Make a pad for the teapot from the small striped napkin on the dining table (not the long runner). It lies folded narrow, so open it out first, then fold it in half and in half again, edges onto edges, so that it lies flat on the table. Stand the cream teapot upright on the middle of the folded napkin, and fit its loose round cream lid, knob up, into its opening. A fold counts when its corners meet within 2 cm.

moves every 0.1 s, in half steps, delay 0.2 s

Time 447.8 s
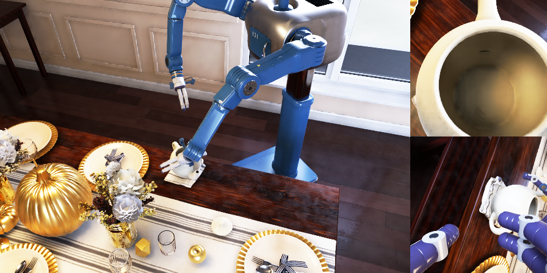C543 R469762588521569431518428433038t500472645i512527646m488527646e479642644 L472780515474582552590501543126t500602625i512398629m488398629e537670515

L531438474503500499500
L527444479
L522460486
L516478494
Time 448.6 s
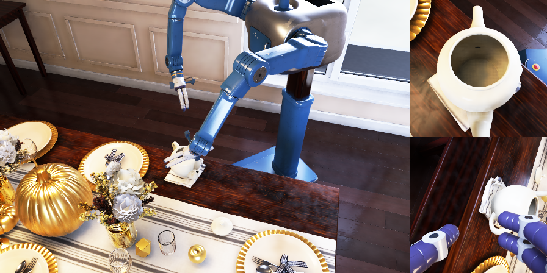C543 R469762588521569431518428433038t500472645i512527646m488527646e479642644 L478765508475581552590501543126t500602625i512398629m488398629e542656510

hold
Lt500499502i500501501m500501501
Lt500493507i500508506m500508506
Lt500483514i500518512m500518512
Lt500476517i500525515m500524515
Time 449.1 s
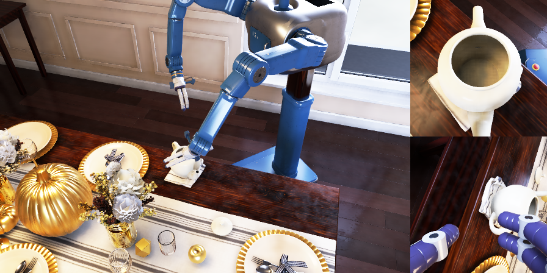C543 R469762588521569431518428433038t500472645i512527646m488527646e479642644 L478765507475581552590501543126t500599629i512401632m488402632e542656510

Lt500479514i500521513m500521513
hold
hold
Li500503501m500503501
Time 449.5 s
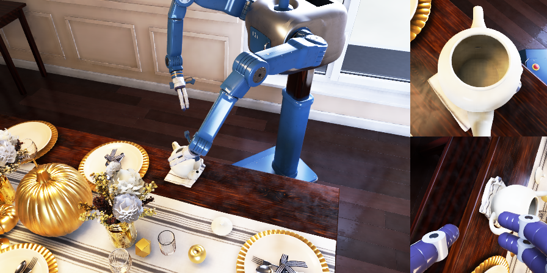C543 R469762588521570431518428433038t500472645i512527646m488527646e479642644 L478765507475581552590501543126t500576645i512424646m488424646e542656510

hold
L512494492496498498500t500488500i500513500m500513500
L524488471491498496500
L535482450485496495500t500490499i500511499m500511499
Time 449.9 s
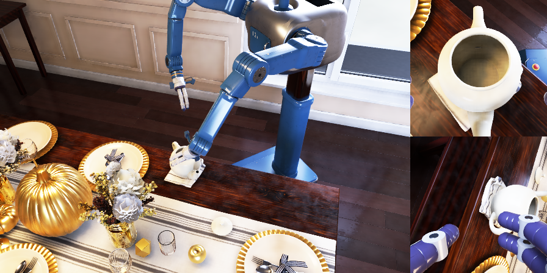C543 R469762588521569431518428433038t500472645i512527646m488527646e479642644 L478765507475582551590500543126t500573646i512428647m488429647e543656510

L544480434479496493500t500493499i500510499m500510499
L549482428478494490500t500493500i500511500m500511500
L549486423476494490500t500494500i500512500m500512500
L549494423476494490500t500494500i500512500m500512500
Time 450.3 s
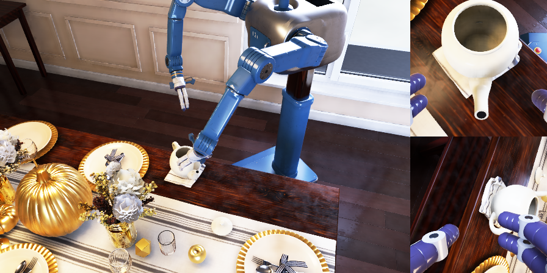C543 R469762588521569431518428433038t500472645i512527646m488527646e479642644 L486762493478589540589502546099t500560646i512444647m488444647e548649505

L550504421477492488500t500493500i500512500m500512500
L551512420475492487500t500492500i500512500m500512500
L552518418475492487500t500491500i500512500m500512500
L551520420477490488500t500491500i500512500m500512500
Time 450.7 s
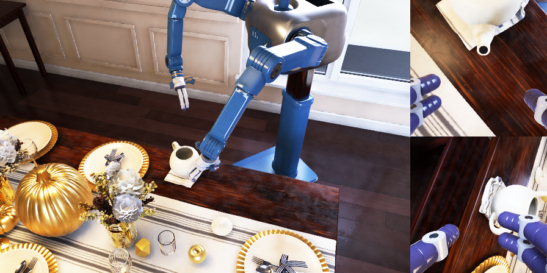C543 R469762588521569431518428433038t500472645i512527646m488527646e479642644 L496763476483596523587503550077t500552646i512458647m488458647e554647500

L553522419475490487500t500491500i500512500m500512500
L551526424476490490500t500491500i500511500m500511500
L545532432480492491500t500489500i500505500m500505500
L538538443484494493500t500488500i500504500m500504500
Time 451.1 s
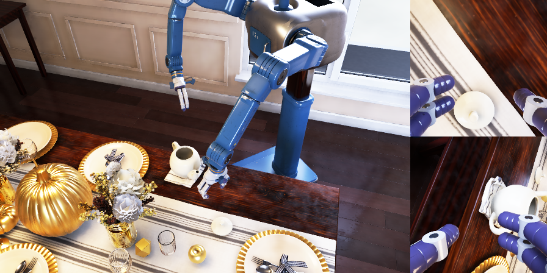C543 R469762588521569431518428433038t500472645i512527646m488527646e479642644 L505768459490599507584505555053t500541646i512472647m488472647e558651496

L535542450487494494500t500488500
L530540461491494496500t500497499i500504499m500504499
L526534470493496497500t500490497i500509498m500509498
L520522480493498497500t500496499i500502499m500502499
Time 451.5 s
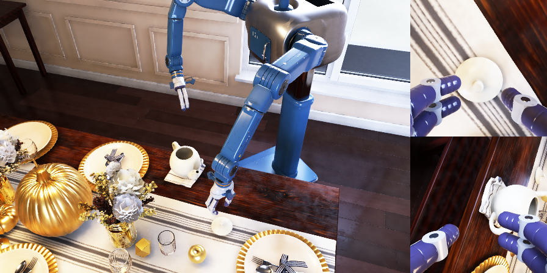C543 R469762588521570431518428433038t500472645i512527646m488527646e479642644 L511777447494600499582506558037t500529646i512475647m488476647e558661493

Lt500490498i500505499m500505499
Lt500501501i500495501m500495501
L509494504i500496501
hold
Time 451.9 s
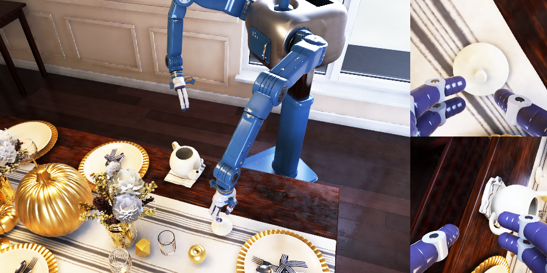C543 R469762588521570431518428433038t500472645i512527646m488527646e479642644 L512781444495600496581506558025t500522644i512480645m488480645e558665493

hold
hold
hold
L509496500500498500500
hold
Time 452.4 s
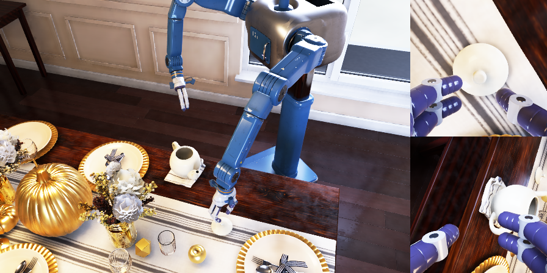C543 R469762588521570431518428433038t500472645i512527646m488527646e479642644 L512781445495600496581507558033t500526645i512476646m488476646e558665493

hold
hold
L510520507
L511544509
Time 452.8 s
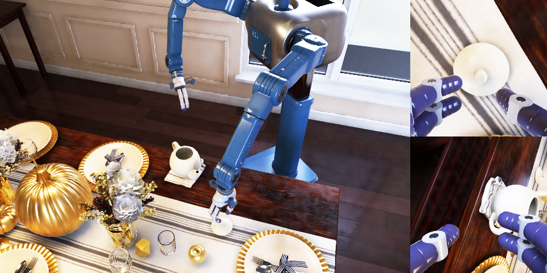C543 R469762588521570431518428433038t500472645i512527646m488527646e479642644 L512781444495600496581506558033t500526645i512476646m488476646e558665493

L513552510501500498500
L513542510
L515530511
L517520512501500498500
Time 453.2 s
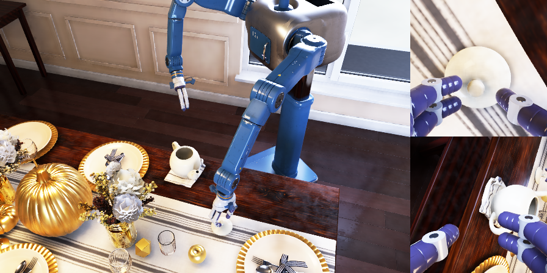C543 R469762588521570431518428433038t500472645i512527646m488527646e479642644 L513792445495600497581506558033t500526645i512476646m488476646e556675495

L516508514
hold
L518500514
hold
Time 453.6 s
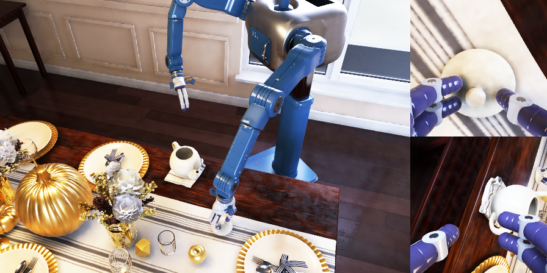C543 R469762588521570431518428433038t500472645i512527646m488527646e479642644 L512794445495600497581506558033t500526645i512476646m488476646e556679495

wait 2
Lt500489500i500511500m500511500
hold
Lt500489500i500511500m500511500
Lt500495498i500505498m500505498
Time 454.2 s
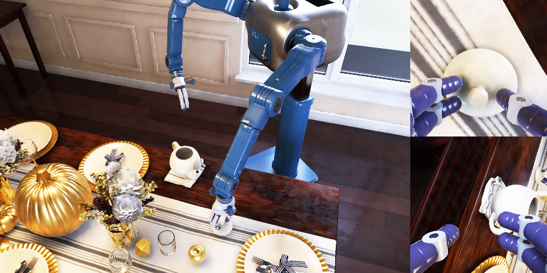C543 R469762588521570431518428433038t500472645i512527646m488527646e479642644 L512794444495600496581506558025t500521645i512480647m488479647e556679495

Lt500486494i500511496m500511496
Lt500478489i500518492m500516493
Lt500478489i500518492m500516493
Li500518492
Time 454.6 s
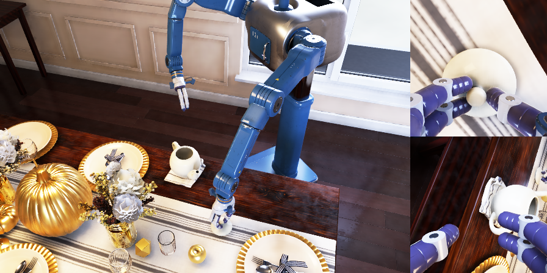C543 R469762588521570431518428433038t500472645i512527646m488527646e479642644 L512794444495600496581506558010t500514644i512486646m488487645e556679495

Lm500515494
Lt500480490m500514494
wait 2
L522504519t500481491i500517493m500513495
Lt500482491
hold
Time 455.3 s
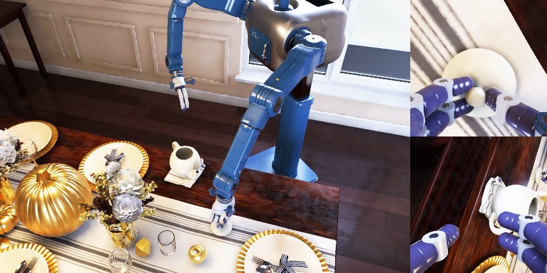C543 R469762588521570431518428433038t500472645i512527646m488527646e479642644 L512793444495600496581507558009t500513644i512487646m488488645e556679495

Li500516493m500512495
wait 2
L522494519
L521482518501498498500
L515466515
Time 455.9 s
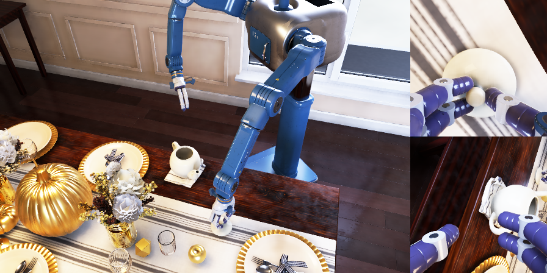C543 R469762588521570431518428433038t500472645i512527646m488527646e479642644 L512793444495600496581507558009t500513644i512487646m488488645e556678495

L511458514501500498500
L512470512501500498500
Lt500483492
L516498509
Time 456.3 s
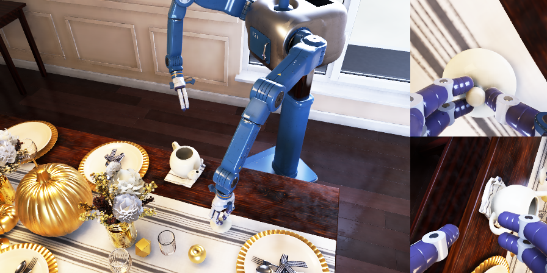C543 R469762588521569431518428433038t500472645i512527646m488527646e479642644 L511786445494600495581508558009t500513644i512487646m488488645e556670494

L514498508
hold
L511494509
L502478521
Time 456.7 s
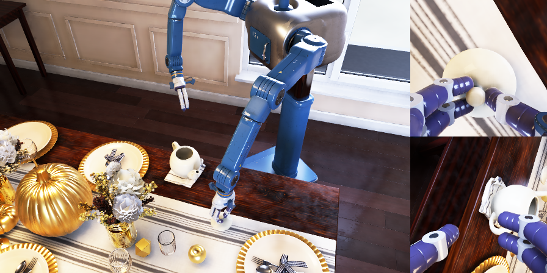C543 R469762588521570431518428433038t500472645i512527646m488527646e479642644 L512786445495600496581507558009t500513644i512487646m488488645e556669494

L495462535499500502500
L489448554
L486436566497498501500
L482428571
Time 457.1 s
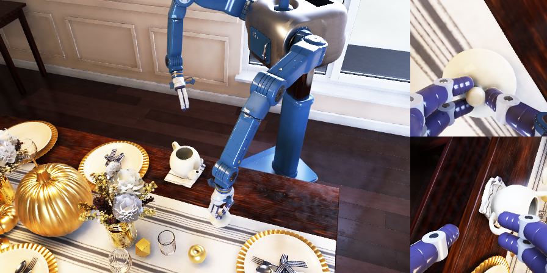C543 R469762588521570431518428433038t500472645i512527646m488527646e479642644 L509780452493600496581508558009t500513644i512487646m488488645e556660495

L481430573499500502500
L479436576
L479442578
L474450583500498500500
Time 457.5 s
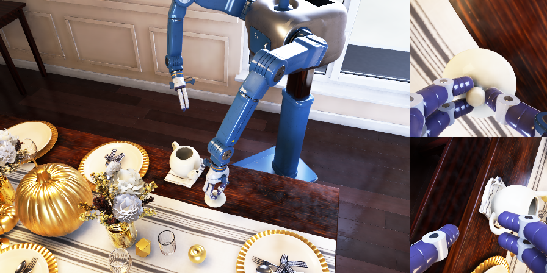C543 R469762588521569431518428433038t500472645i512527646m488527646e479642644 L504766468492600495581510558009t500513644i512487646m488488645e554642502

L472458588
L470470594
L469478596502500501500
L466484597
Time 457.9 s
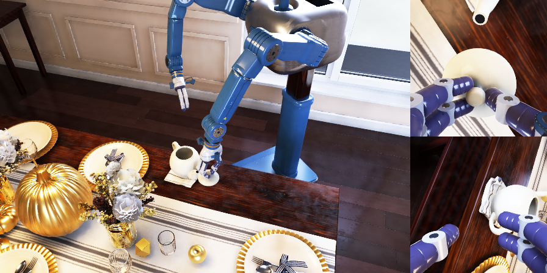C543 R469762588521570431518428433038t500472645i512527646m488527646e479642644 L497758487492599494581510558009t500513644i512487646m488488645e548632515

L467490590
L469494585
L470498578
L471502577
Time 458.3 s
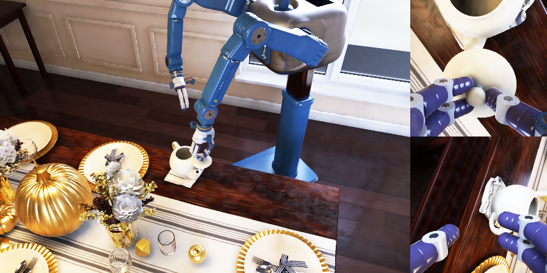C543 R469762588521570431518428433038t500472645i512527646m488527646e479642644 L491756503492599494580510558009t500513644i512487646m488488645e540629532

L473504576
L477502566
L484500552504502502500
L493500532
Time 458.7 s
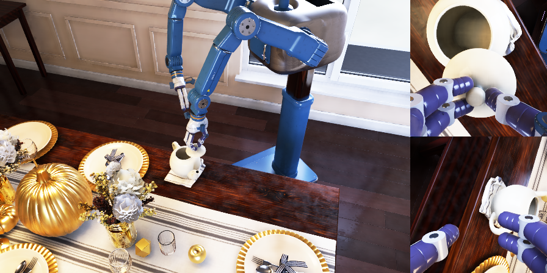C543 R469762588521570431518428433038t500472645i512527646m488527646e479642644 L484756519492599494580510559009t500513644i512487646m488488645e535631547

hold
Lm500511496
hold
hold
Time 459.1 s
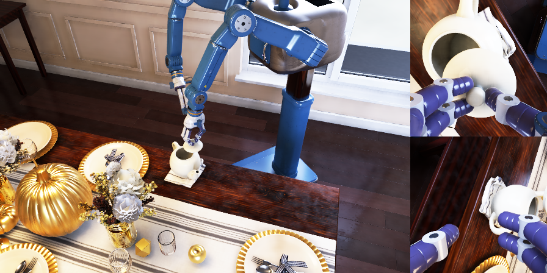C543 R469762588521570431518428433038t500472645i512527646m488527646e479642644 L483757522491599495581510558009t500513644i512487646m488488645e535631549

L503496508
hold
hold
L502496505
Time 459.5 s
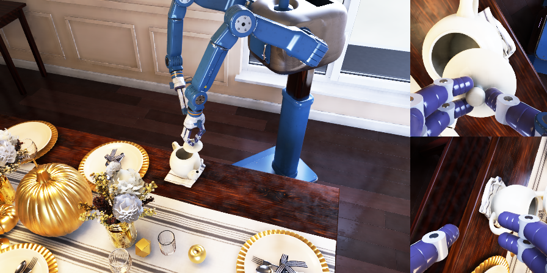C543 R469762588521569431518428433038t500472645i512527646m488527646e479642644 L483757522491599495581510558009t500513644i512487646m488488646e535631549

hold
hold
hold
L486502502
L467510501
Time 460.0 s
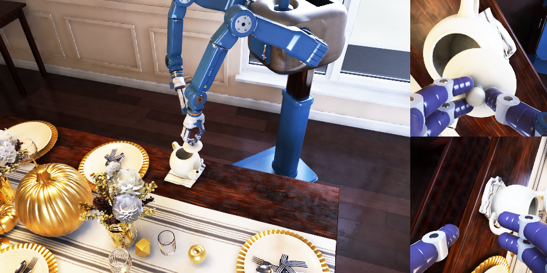C543 R469762588521570431518428433038t500472645i512527646m488527646e479642644 L482756522491600495581510558009t500513644i512487646m488488646e535631549

L461514498
L464516497
L478516501
L494518504
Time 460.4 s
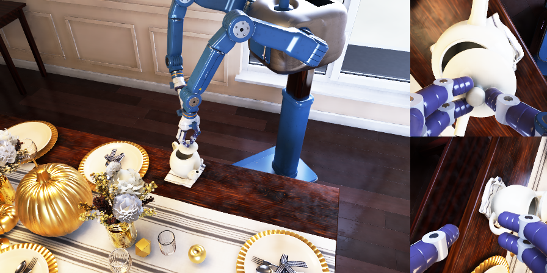C543 R469762588521570431518428433038t500472645i512527646m488527646e479642644 L475759521492600495581510558009t500513644i512487646m488488646e532638546

L502514505
L504512506
L502510505
L502510505
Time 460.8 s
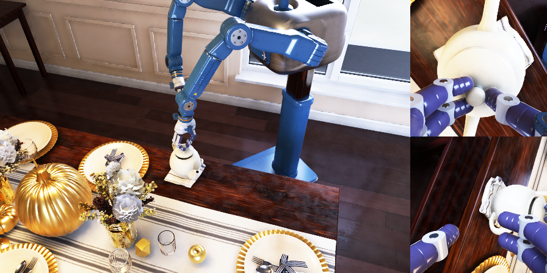C543 R469762588521570431518428433038t500472645i512527646m488527646e479642644 L473763521492600495581510558009t500513644i512487646m488488646e531642545

L504510506
L504508506
hold
hold
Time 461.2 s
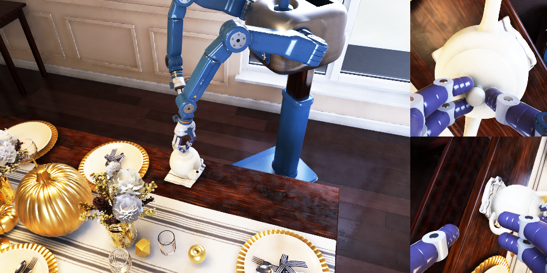C543 R469762588521570431518428433038t500472645i512527646m488527646e479642644 L473766521491600495581510558009t500513644i512487646m488488646e530644544

hold
Lt500488495i500512495m500509497
L505498504t500496498i500504498m500503499
L505496504t500501500i500499500m500499500
Lt500503500i500497500m500497500
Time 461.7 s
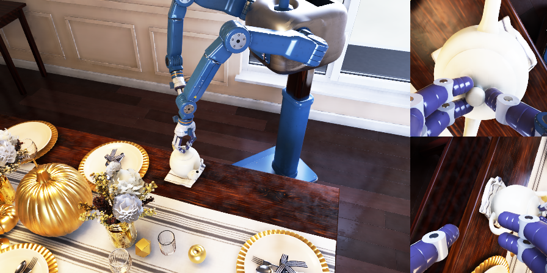C543 R469762588521569431518428433038t500472645i512527646m488527646e479642644 L473766521491600495581510558010t500514644i512486646m488488646e530644544

Lt500505500i500495500m500495500
Lt500510500i500491500m500489500
Lt500509501i500491501m500489501
Lt500506501i500494501m500493501
L504494506t500506500i500494500m500493500
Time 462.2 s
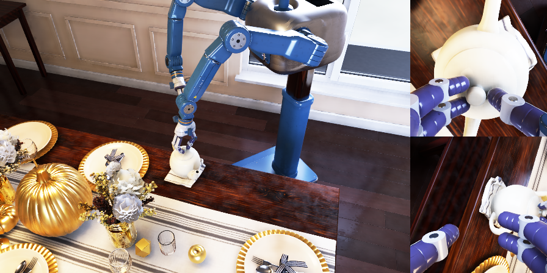C543 R469762588521570431518428433038t500472645i512527646m488527646e479642644 L473766521491600495581510558024t500521644i512480646m488481646e530644544

L505476504t500515500i500486500m500486500
L507458503
L514450498
L525452489501500498500
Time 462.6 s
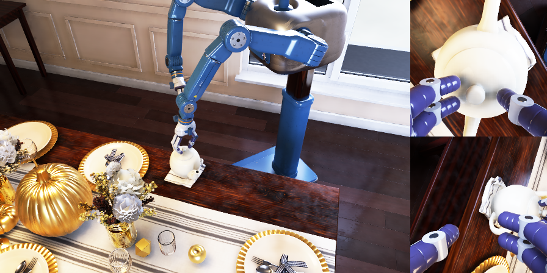C543 R469762588521570431518428433038t500472645i512527646m488527646e479642644 L473763521491599495581510558046t500532645i512469647m488469647e531640545

L543460473503500497500
L560468459503500497500
L570474450504500495500
L575476448502502495500
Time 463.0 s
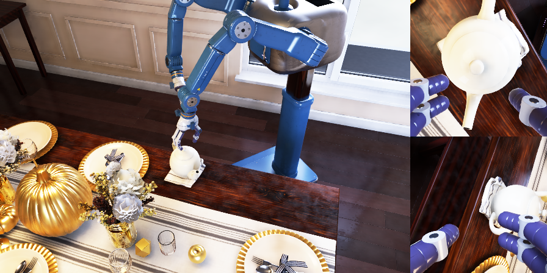C543 R469762588521569431518428433038t500472645i512527646m488527646e479642644 L481754514492600496581508558060t500539645i512463647m488463647e536631541

L577476449502502495500
L575476448502500495500
L570478450502500495500
L564480454501500494500
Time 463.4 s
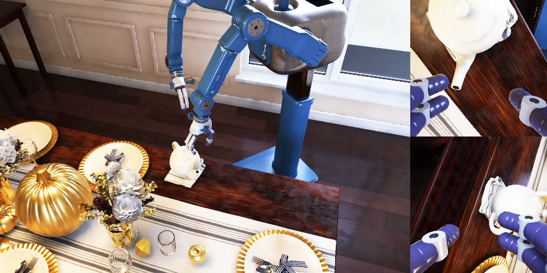C543 R469762588521569431518428433038t500472645i512527646m488527646e479642644 L495749505495600499581505558060t500539645i512463647m488463647e546623528

L548486466
L530490481500498496500
L517494492
hold
